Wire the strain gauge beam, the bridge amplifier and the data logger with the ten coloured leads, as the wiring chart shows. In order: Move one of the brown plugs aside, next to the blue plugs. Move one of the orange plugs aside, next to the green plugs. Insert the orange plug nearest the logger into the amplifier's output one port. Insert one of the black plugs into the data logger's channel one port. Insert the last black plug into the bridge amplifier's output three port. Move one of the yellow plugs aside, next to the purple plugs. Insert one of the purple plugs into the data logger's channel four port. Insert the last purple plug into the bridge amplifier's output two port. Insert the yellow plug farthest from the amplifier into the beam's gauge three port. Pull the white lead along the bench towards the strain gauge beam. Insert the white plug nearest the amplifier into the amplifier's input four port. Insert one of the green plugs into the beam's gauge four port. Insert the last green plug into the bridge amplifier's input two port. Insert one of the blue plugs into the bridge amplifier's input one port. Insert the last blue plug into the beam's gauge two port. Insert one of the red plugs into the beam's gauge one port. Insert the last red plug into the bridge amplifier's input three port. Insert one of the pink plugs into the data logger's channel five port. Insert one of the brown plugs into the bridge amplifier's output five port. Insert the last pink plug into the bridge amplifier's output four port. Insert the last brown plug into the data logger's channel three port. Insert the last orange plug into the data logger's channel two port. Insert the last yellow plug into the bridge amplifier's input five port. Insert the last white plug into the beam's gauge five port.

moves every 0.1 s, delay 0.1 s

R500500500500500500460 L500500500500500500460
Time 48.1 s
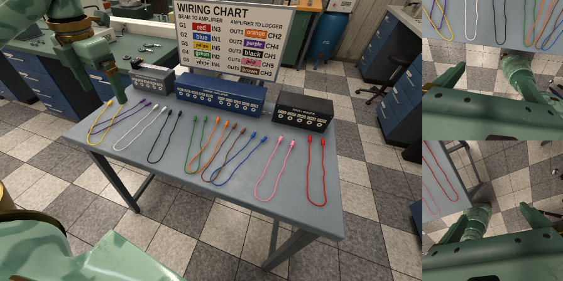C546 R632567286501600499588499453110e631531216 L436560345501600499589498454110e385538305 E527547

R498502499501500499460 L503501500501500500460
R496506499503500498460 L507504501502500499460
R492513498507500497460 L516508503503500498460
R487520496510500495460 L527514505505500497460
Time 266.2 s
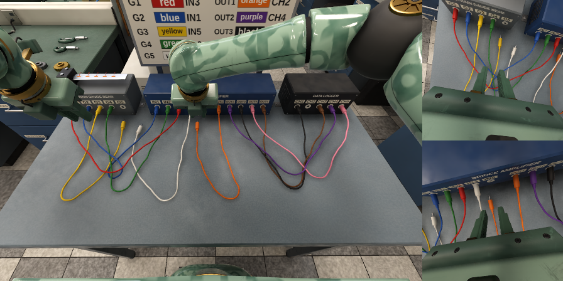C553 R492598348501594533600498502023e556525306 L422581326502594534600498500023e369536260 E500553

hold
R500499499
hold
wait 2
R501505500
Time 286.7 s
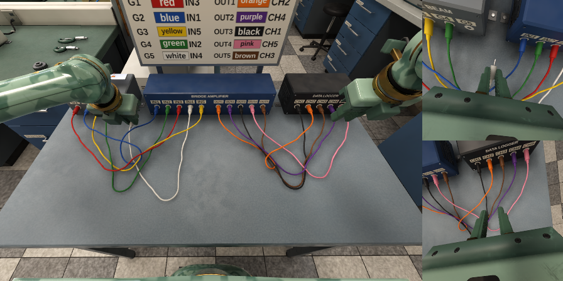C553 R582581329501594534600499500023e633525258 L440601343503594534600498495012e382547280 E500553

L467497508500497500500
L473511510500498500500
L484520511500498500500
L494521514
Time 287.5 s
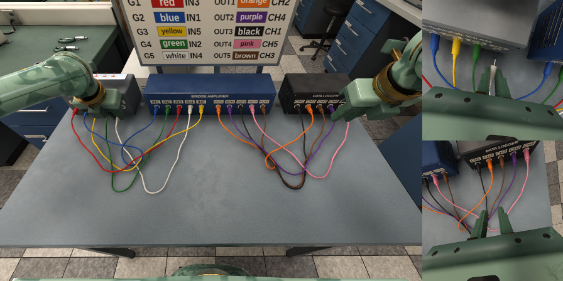C553 R582581329501594534600499500023e633525258 L426606352502594533600498500012e381550278 E500553

hold
hold
hold
L500499503
L499498507
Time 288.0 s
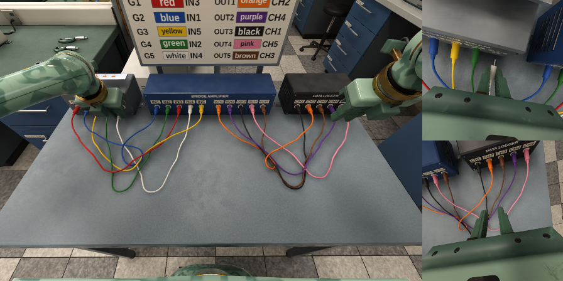C553 R582581329501594534600499500023e633525258 L426607353502594534600498500012e382550279 E500553

L499498510
L500499512
L500499514
L499499516
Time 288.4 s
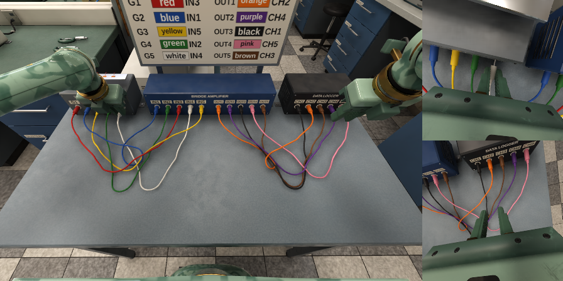C553 R582581329501594534600499500023e633525259 L426606357502594533600498500012e384550282 E500553

L500500512
hold
L500500501
L500499498
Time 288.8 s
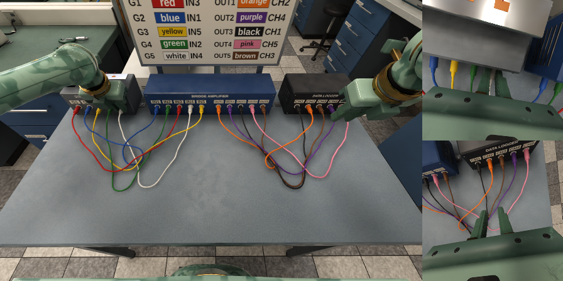C553 R582581329501594534600499500023e633525259 L426606361502595533600498500012e386550284 E500553

L500499497
hold
L501499498
hold
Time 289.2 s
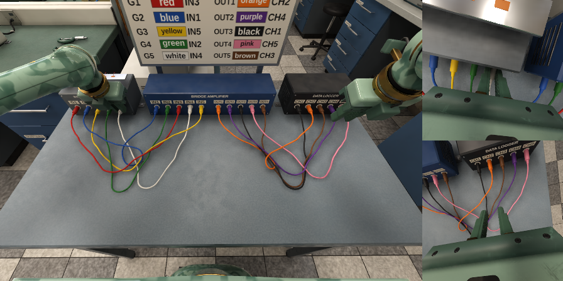C553 R582581329501594534600499500023e633525258 L425606360502594534600498500012e385550282 E500553

L501499498500500500514
L501499498500500500511
hold
hold
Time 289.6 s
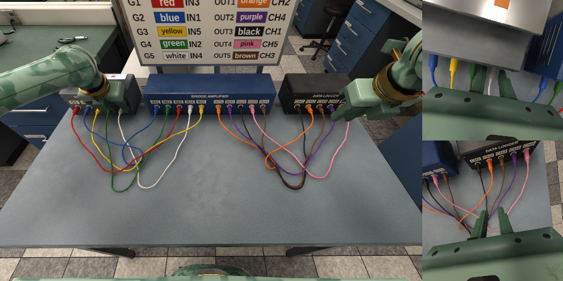C553 R582581329501594534600499500023e633525258 L426606359502594534600498500024e385550282 E500553

R500500500500500500540
R500500500500500500540 L500495498
R500499499500500500540 L499489496
R500499499500500500540 L497480492
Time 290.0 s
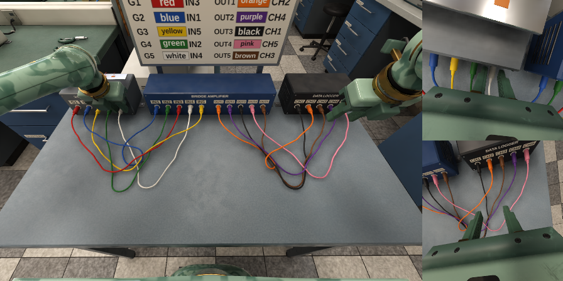C553 R582581329501594534600499500059e633525258 L426605359502594534600498500023e385550282 E500553

R500499499500500500540 L493474488
R500500499500500500512 L482475484
L471480481499500500540
L461482479499500500540
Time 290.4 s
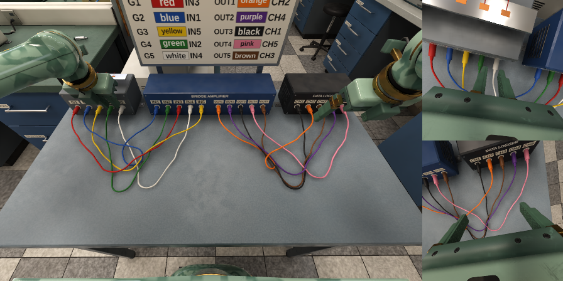C553 R582581329501594534600499500110e633525258 L422596355502594534600498500023e380546278 E500553

R499499500 L456483478500500500540
L455483477500500500540
L456483477500500500539
L456482478
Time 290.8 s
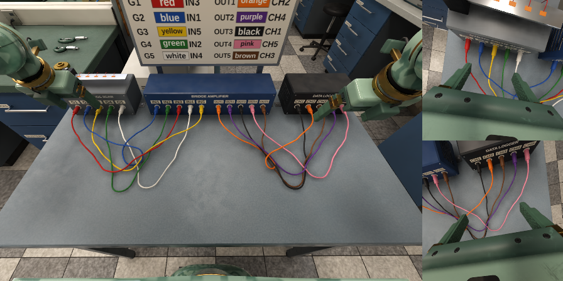C553 R582581329501594534600499500110e633525259 L405589345502594534600498500100e371542264 E500553

L458484479
L461486481
L465488483
L472490486
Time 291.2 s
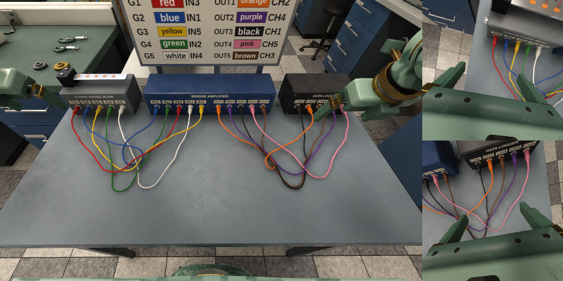C553 R582581329501594534600499500110e633525259 L387582337502594535600498500110e365538250 E500553

L478492489
L485495492
L491498495
L496499498
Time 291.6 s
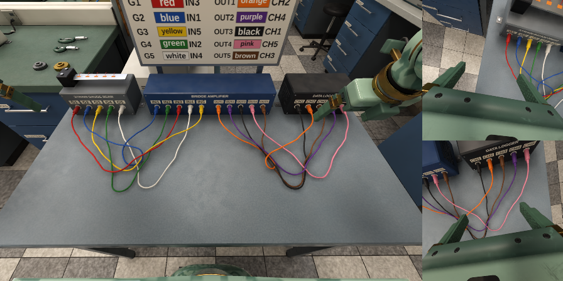C553 R582581329501594534600499500110e633525259 L377578332502594534600498500110e364537244 E500553

hold
hold
hold
hold
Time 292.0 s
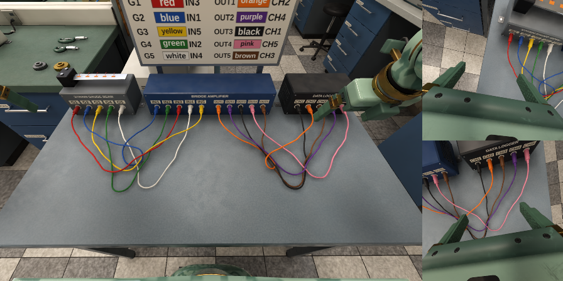C553 R582581329501594534600499500110e633525259 L376578331502594534600498500110e363537243 E500553

hold
hold
hold
hold
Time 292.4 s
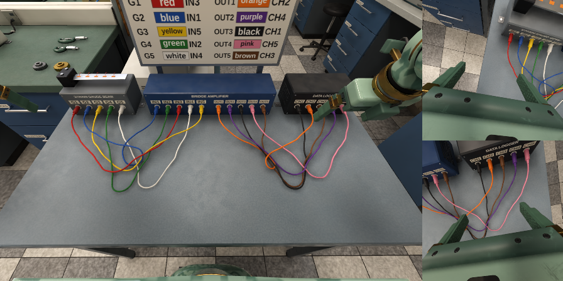C553 R582581329501594534600499500110e633525259 L376578331502594534600498500110e364537243 E500553

hold
hold
hold
hold
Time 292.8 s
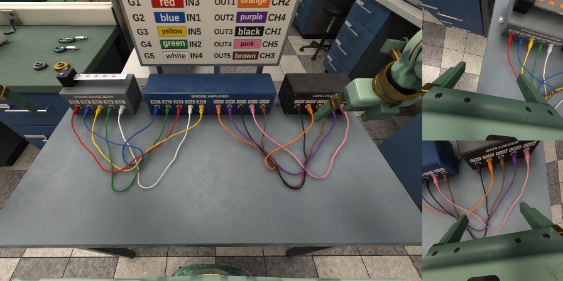C553 R582581329501594534600499500110e633525259 L376578331502594534600498500110e364537243 E500553

done
